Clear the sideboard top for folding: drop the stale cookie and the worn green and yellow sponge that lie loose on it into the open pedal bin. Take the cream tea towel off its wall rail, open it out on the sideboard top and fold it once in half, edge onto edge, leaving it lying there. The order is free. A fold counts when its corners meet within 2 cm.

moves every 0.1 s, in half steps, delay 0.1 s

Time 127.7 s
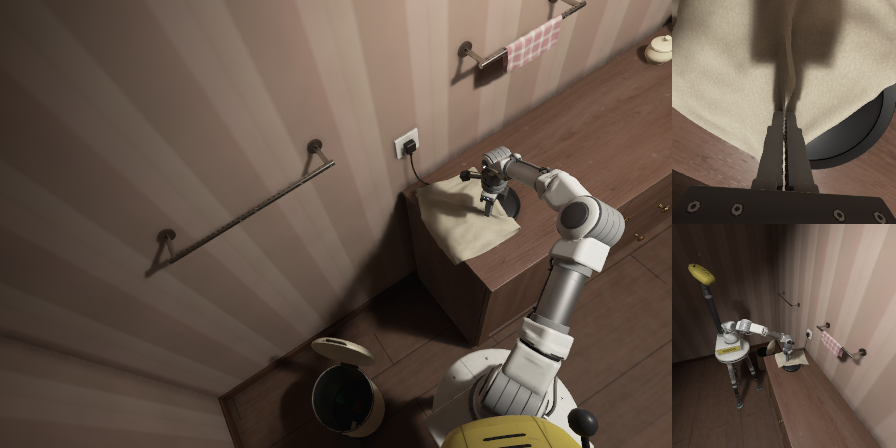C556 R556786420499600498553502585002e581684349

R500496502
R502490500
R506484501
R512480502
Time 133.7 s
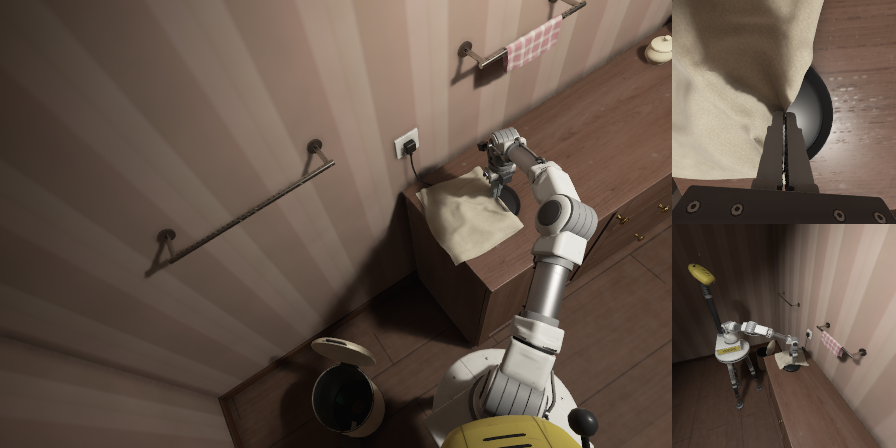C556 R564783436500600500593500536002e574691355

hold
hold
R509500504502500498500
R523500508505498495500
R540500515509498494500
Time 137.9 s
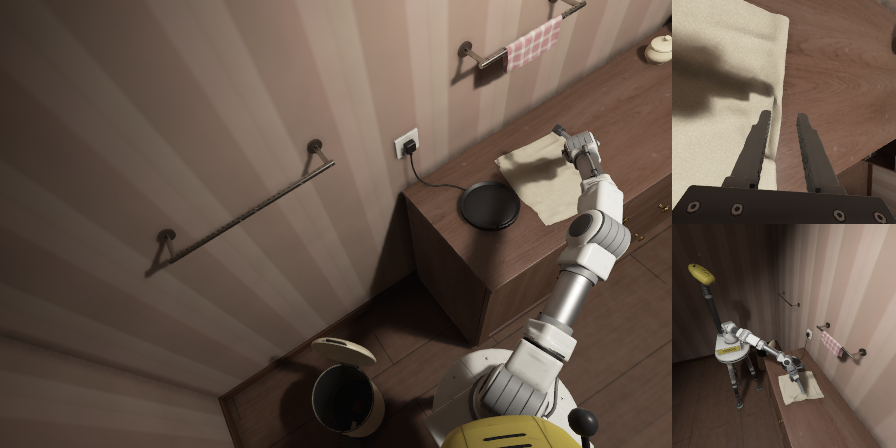C556 R632775460535579551578446530030e590699348

R426452450498498534500
R422452450500496536500
R420452449500496536500
R420452449500496536500
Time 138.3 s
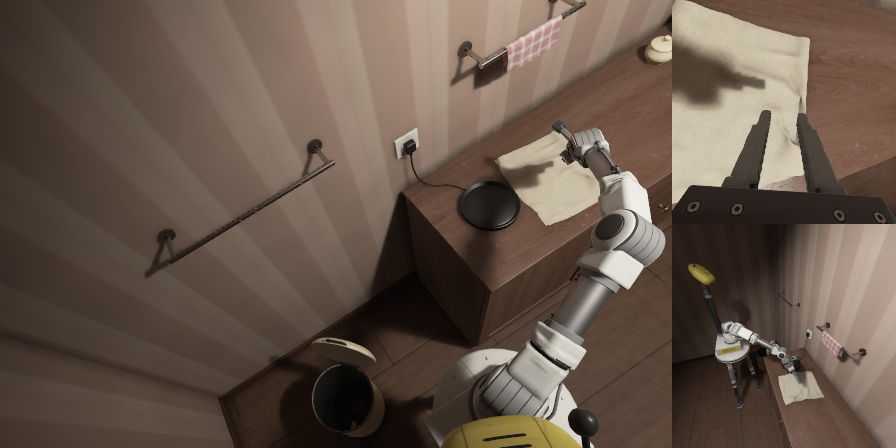C556 R616764449514584552589466531030e597681335

R420452449498496536500
R422452450498496536500
R421452452500496536500
R438462461499496528500
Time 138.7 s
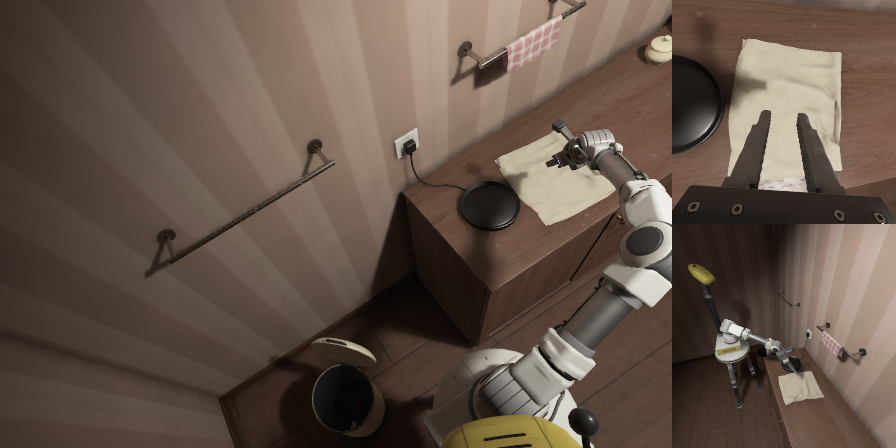C556 R600754439492585551594488533030e602675323

R458474474498498520500
R478486488
hold
hold
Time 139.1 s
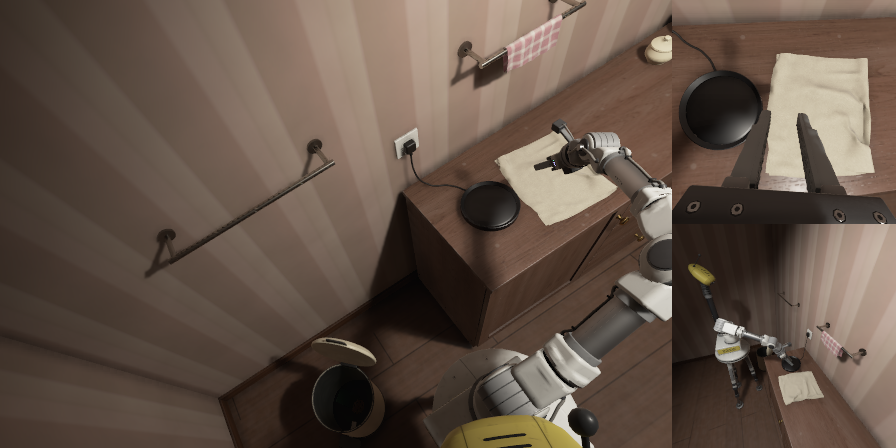C556 R593750434482584551594499534030e603674319

hold
hold
hold
hold
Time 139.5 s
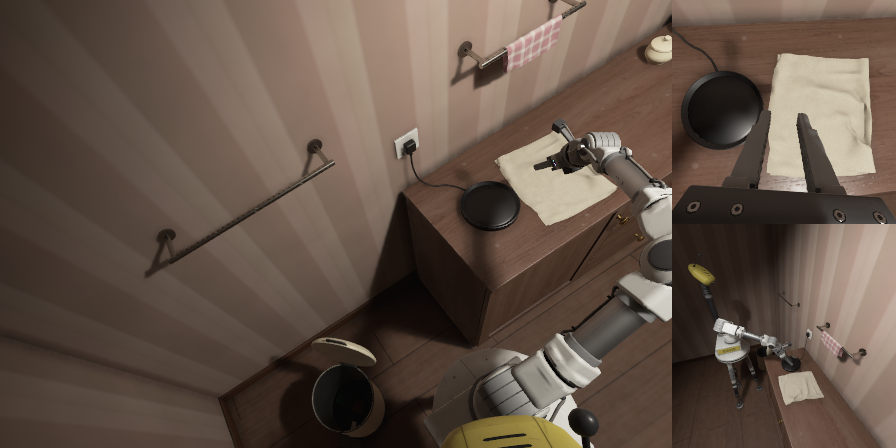C556 R593750434482584551594499534030e603674319

hold
hold
hold
hold
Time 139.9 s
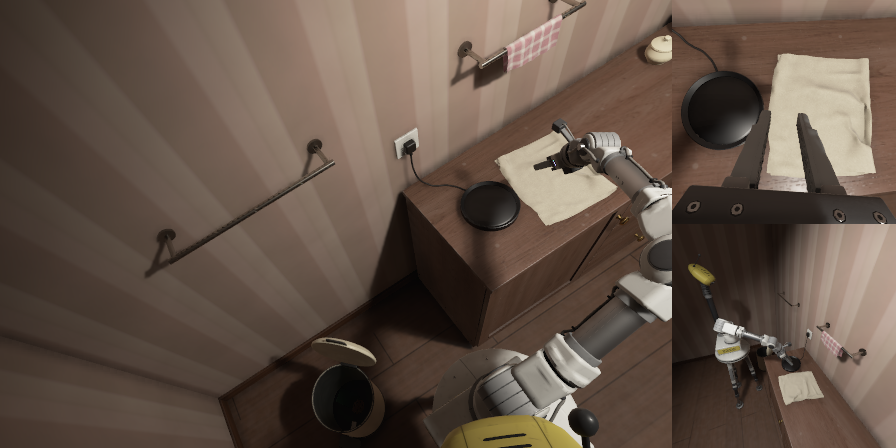C556 R593750434482584551594499534030e603674319

done
